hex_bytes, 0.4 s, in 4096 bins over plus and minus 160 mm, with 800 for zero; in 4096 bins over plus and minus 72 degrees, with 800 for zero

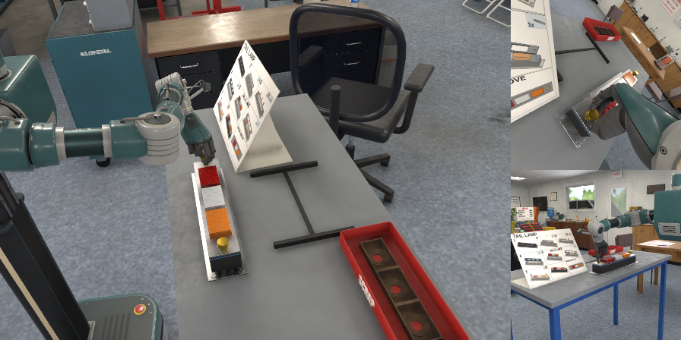R -192 737 1012, 0 100 1, 61 1 -79, 19, tips 14 30 124, 24 64 126, 5 63 125, -10 43 56, -22 41 51. Base. Camera 828, -3 62 79, 100 5 0

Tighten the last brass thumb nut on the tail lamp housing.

8097F6802801801A1AF467F17B982C80982181180C813807800800800800800800800800800
